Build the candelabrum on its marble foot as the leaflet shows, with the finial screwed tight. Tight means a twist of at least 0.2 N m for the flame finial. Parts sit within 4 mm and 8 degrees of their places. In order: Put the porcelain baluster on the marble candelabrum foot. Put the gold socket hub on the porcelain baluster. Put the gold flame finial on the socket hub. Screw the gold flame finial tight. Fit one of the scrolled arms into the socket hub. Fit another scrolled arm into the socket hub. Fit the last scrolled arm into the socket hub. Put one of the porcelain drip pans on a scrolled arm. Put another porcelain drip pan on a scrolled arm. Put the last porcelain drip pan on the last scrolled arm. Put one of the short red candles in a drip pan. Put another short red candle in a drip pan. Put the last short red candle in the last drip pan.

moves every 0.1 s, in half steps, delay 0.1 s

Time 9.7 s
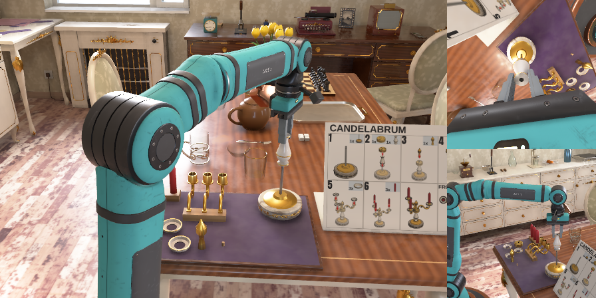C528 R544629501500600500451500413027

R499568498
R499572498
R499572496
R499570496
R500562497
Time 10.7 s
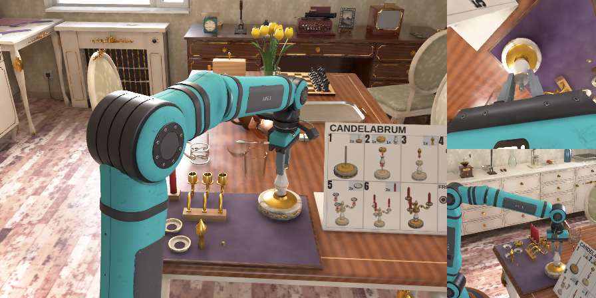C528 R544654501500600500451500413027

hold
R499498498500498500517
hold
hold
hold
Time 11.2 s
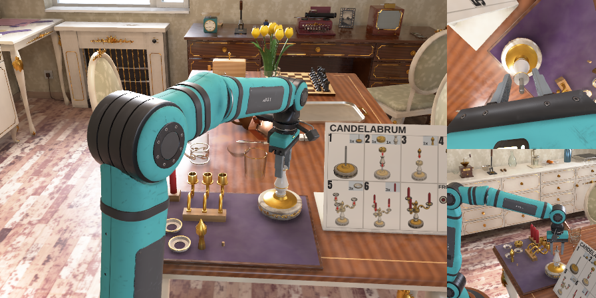C528 R544654501500600500452500412044

R499496496
R499486496
R498470497
R499440498
R496418498
R480418497500496500500
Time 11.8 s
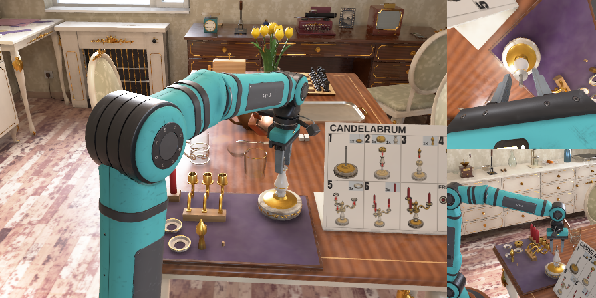C528 R544649501500600500452500412044

R457434491500492500500
R421464485500484500500
R387488479500476500532
R365510476501466502500
R354524474501460502500
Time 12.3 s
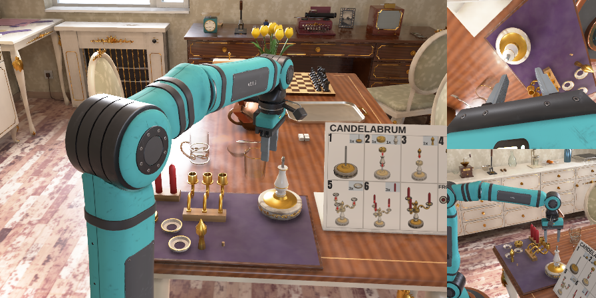C528 R531640499500600500461500408067

R353534472501454502500
R351540473500450500500
R350544472500446500500
R351548473501446502500
R353552472500446503500
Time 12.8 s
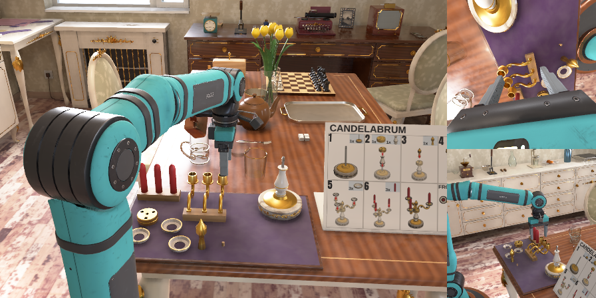C528 R501647494501600500493500400076

R355554473500446503500
R357558474500446503500
R357560474501448502500
R359564475501452502500
R365566476501456502500
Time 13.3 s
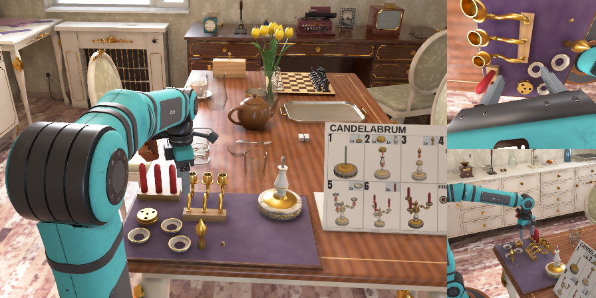C528 R471659490501600500530500405076

R381564477500464503500
R399560479500472503500
R427550483500482503500
R451538490
R475524496501494502500
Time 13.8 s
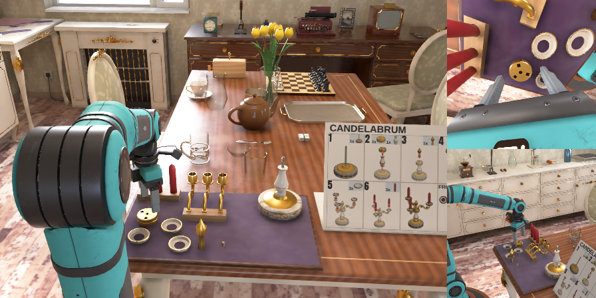C528 R450671486500600500550500414076

hold
hold
hold
hold
R500506497
R502516499
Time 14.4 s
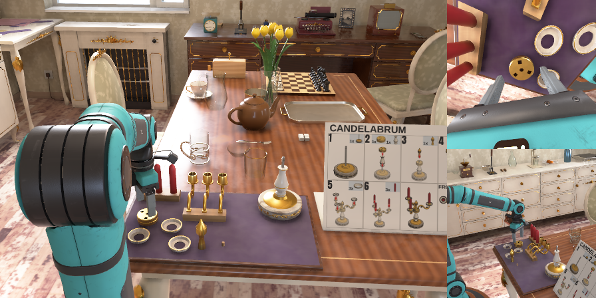C528 R448674486500600500552500414076

R502530499
R500538500
R499540498
R499536498
R500526497
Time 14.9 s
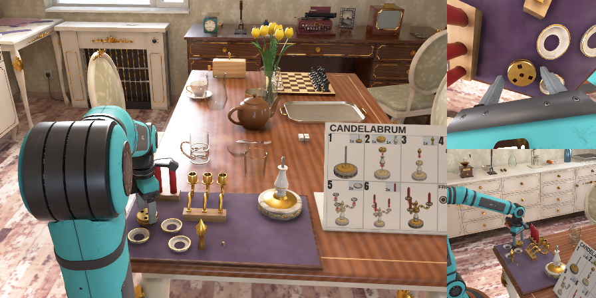C528 R448681486500600500552500414076

R500518497
hold
hold
hold
hold
R502498499500500500460
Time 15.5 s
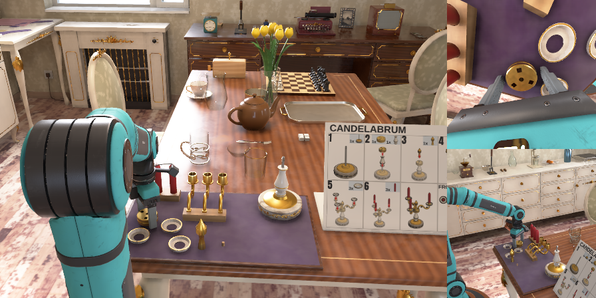C528 R448684486500600500552500414076

R502498499500500500460
R500498500500500500460
R499498498500500500490
R499492498500500500490
R500480497500500500490
R507462500500502500500
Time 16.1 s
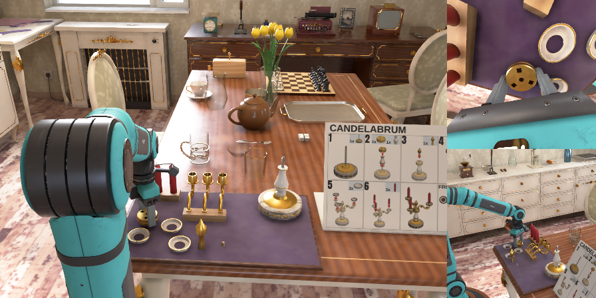C528 R448684486500600500552500414057

R518444502500506500500
R541428505500514500500
R571414511502522499500
R600406517502530499500
R622406519500538497500
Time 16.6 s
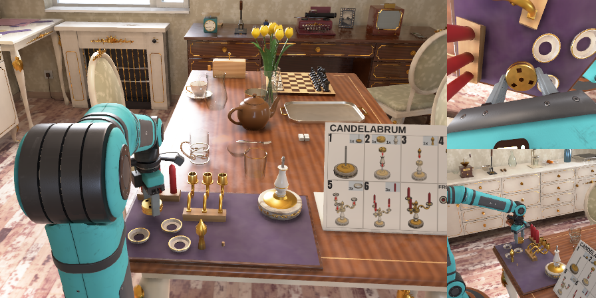C528 R454673486500600500546500411057

R633412521500544497500
R639416524499550496500
R644422523499554496500
R645426522499556496500
R647428521501558494500
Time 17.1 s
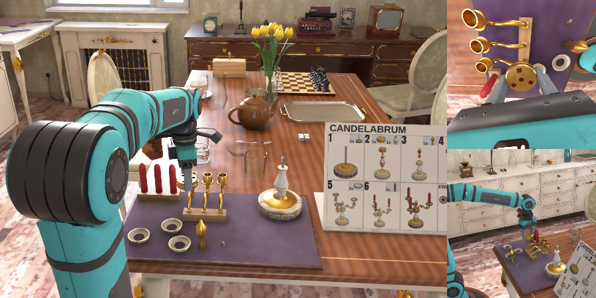C528 R480656491500600500517500402057

R647430521501558494500
R648434522501558494500
R649436524499556496500
R652442524499552496500
R654448523499548496500
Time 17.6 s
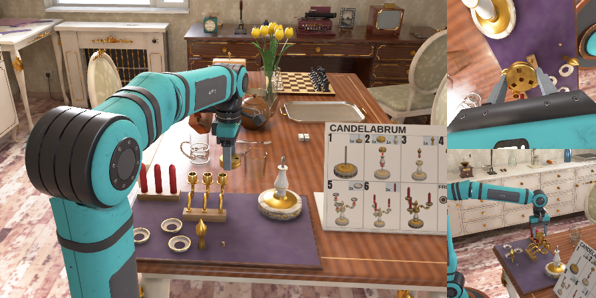C528 R509643496502600500477500403057

R650460521499540496500
R636474519499534496500
R609492516500524497500
R576510510499516498500
R542514504
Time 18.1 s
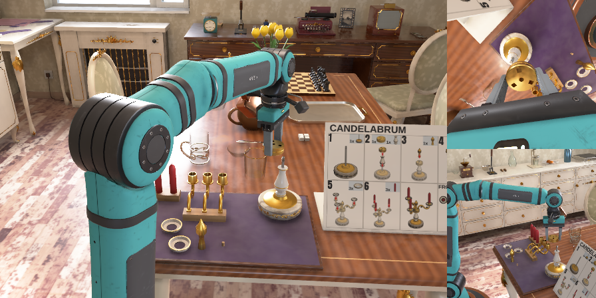C528 R538636500504600498451500413057

R520512501499504498500
hold
hold
R499496498
hold
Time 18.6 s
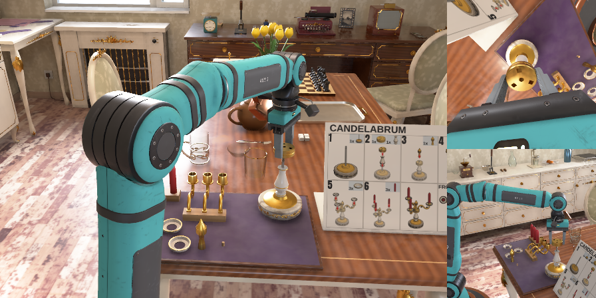C528 R544638501504600497448500415057

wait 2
R499498498
R499502498
R499506498
R498508497
R498508497
R498508497
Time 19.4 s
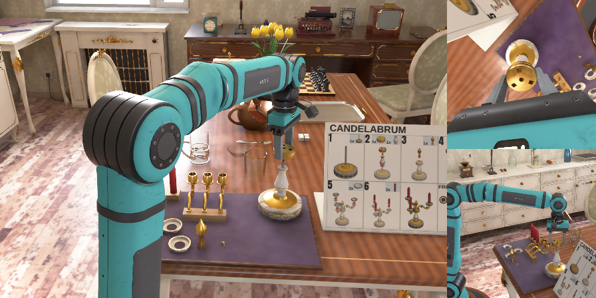C528 R544640501504600497448500415057

R497508500
R497508500
R497510500
R497510500
R497510500
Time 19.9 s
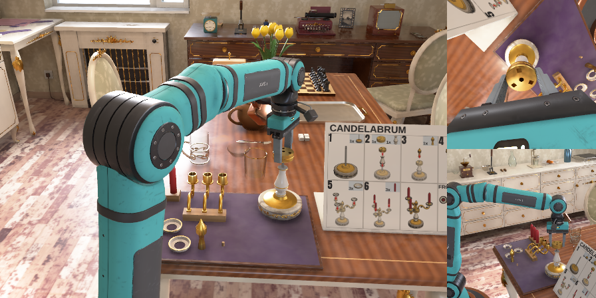C528 R543642501504600497448500415057

R497510500
R497510500501500502500
R499510498503500505500
R499510498505500507500
R499510498505500507500
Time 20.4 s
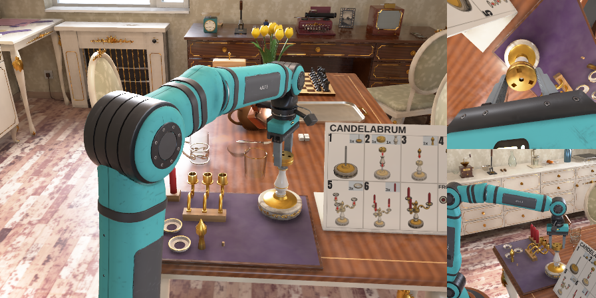C528 R544645501504600497448500415057

R499510498503500505500
R499510498502500503500
R499510498
R499510498
R499508498
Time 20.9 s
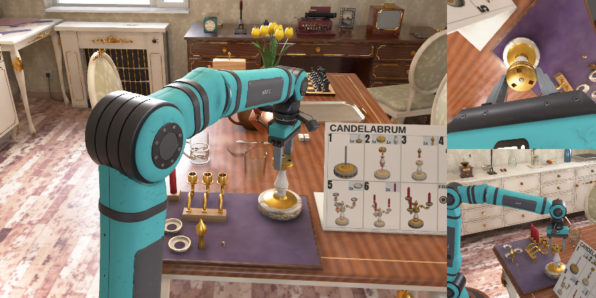C528 R543648501500600499448500414057

hold
hold
R499496498
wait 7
R499496498500500500517
hold
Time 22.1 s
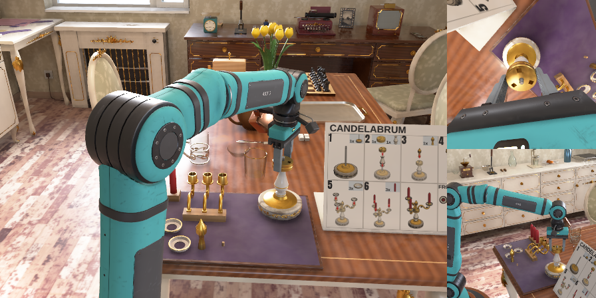C528 R543649501500600500448500414057

hold
R499498496
hold
R499496496
R499490498
R499478498
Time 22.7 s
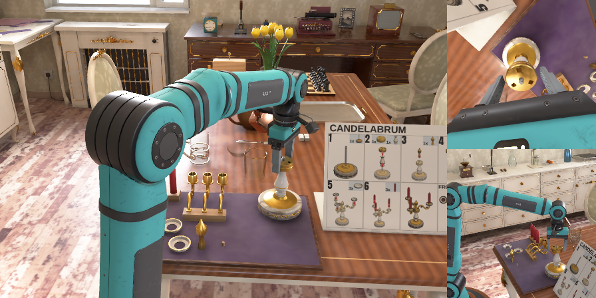C528 R543649501500600499448500414074

R499462498
R491444491
R481430484
R457434464
R428450441501498502472
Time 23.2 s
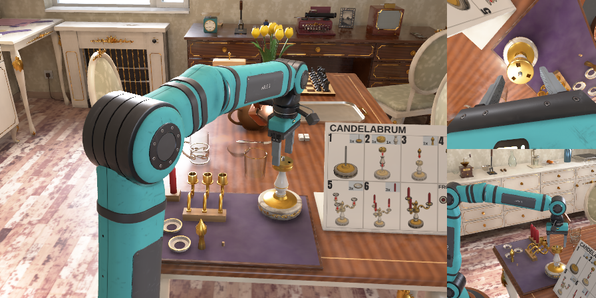C528 R543641501500600500448500414074

R403474419
R389498409
R384518406500498500500
R384534406
R386544405500498500500
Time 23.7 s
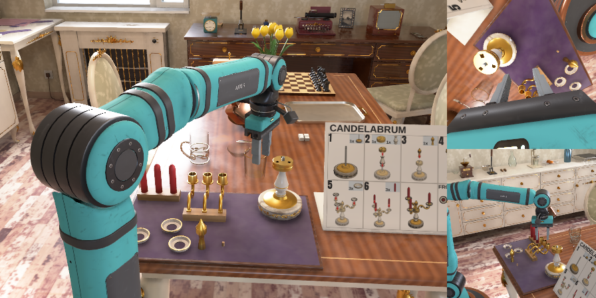C528 R524637486500600500449500414046

R387550406
R390556407501498502500
R392562410501496502500
R401564416
R415564428
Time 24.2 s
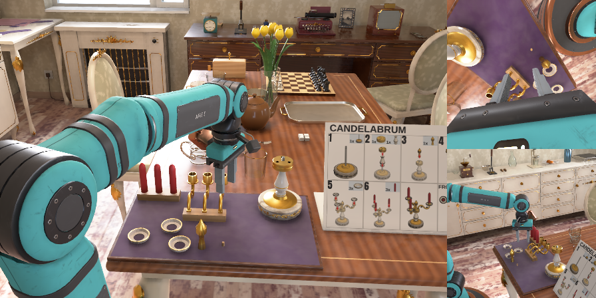C528 R502648468500600500451500413046

R435558446
R457548464
R478538479
R490534490
R497538495
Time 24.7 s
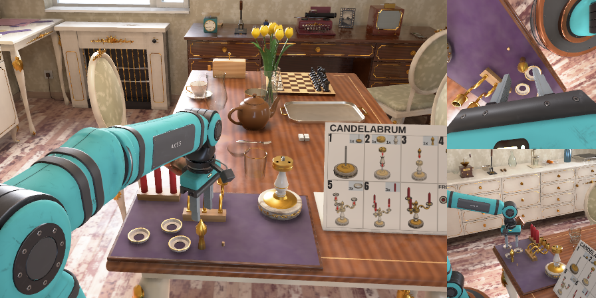C528 R489659457500600500451500413046

R499548498
R500554497
R500554497
R500544497
R499530498
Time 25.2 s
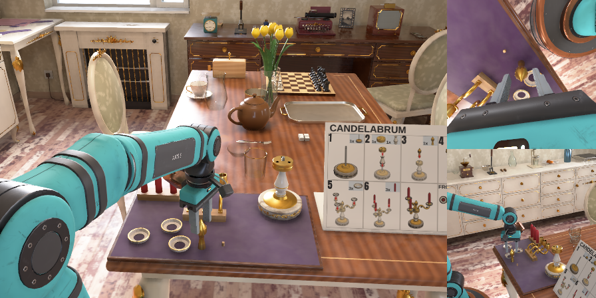C528 R488669457500600500451500413046

R500518500
hold
hold
hold
R500498497500500500460
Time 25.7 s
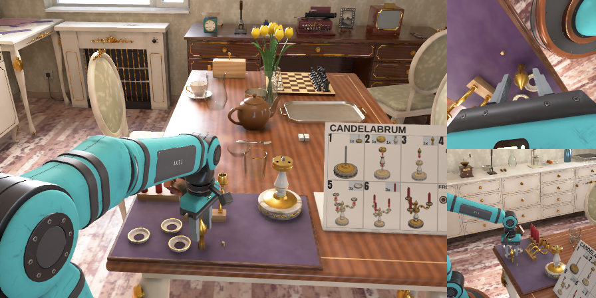C528 R488673457500600500451500413046

R500498497500500500460
R500498497500500500460
R499498498500500500474
hold
R499492498
R502486499
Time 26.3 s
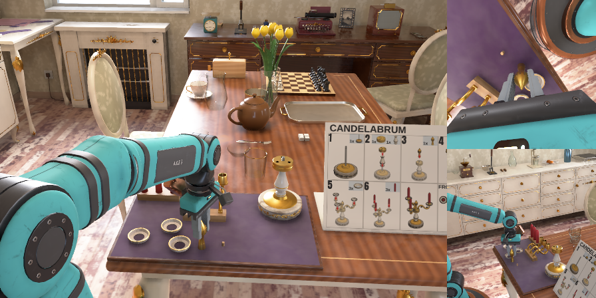C528 R488673457500600500451500413026

R502470499
R502452499
R509432506500494500500
R523414518500484500500
R547404535500470500500
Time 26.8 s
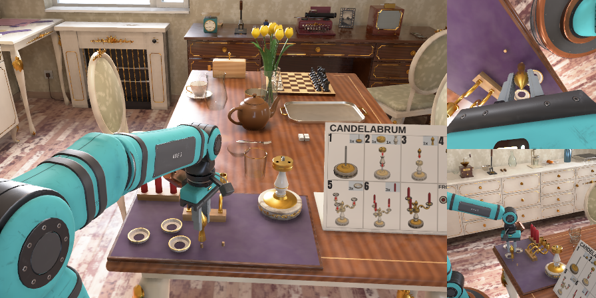C528 R489665457500600500453500412026

R570398553500456500500
R588402565500442500500
R598408573499432498500
R604416578499426498500
R608422583499422498500
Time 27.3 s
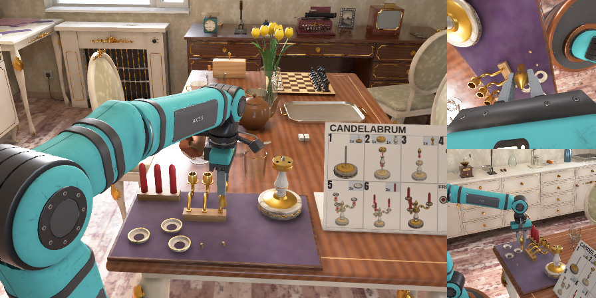C528 R504646469499600500487500401026

R609426587500420500500
R610430589500420500500
R611436588502424499500
R610442586500430497500
R604452581500442497500
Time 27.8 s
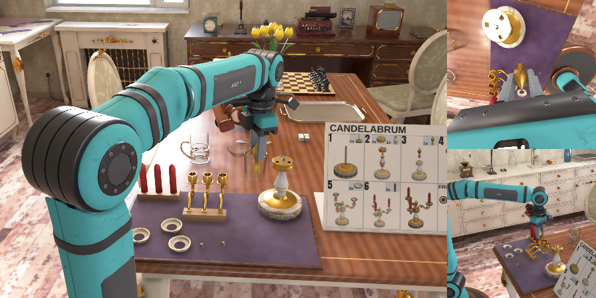C528 R526632488499600500541500409026

R593462572500454497500
R574478556502468499500
R551494537500480500500
R529502521500488500500
hold
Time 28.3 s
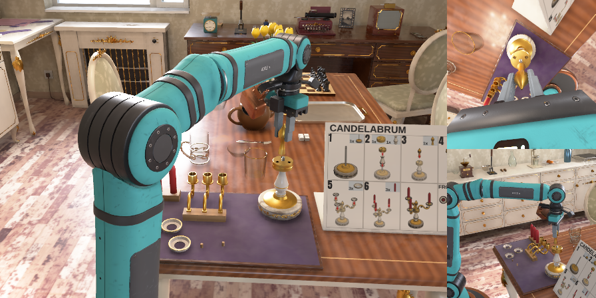C528 R543627500499600500564500424026

R504500502
hold
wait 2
R498502497
R498506497
R498510497
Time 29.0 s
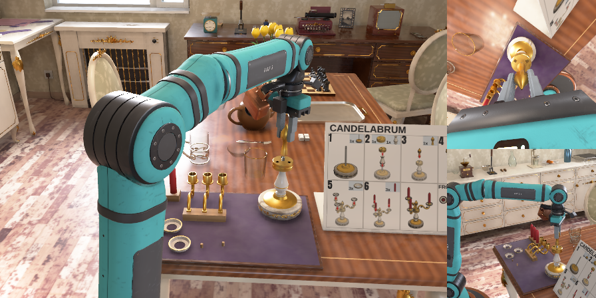C528 R544628501500600500566500425026

R499510498
R499510498
R499510498
R499510498
R499510498
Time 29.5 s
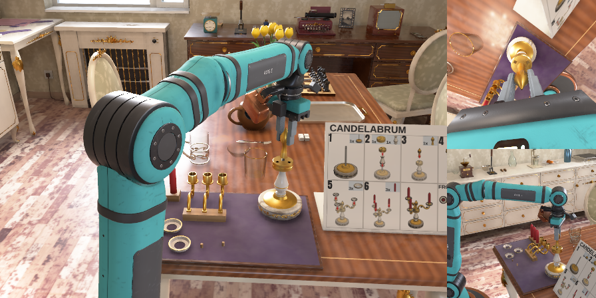C528 R544630501500600500566500425026

hold
hold
R499496498
hold
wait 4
R499496498502524499500
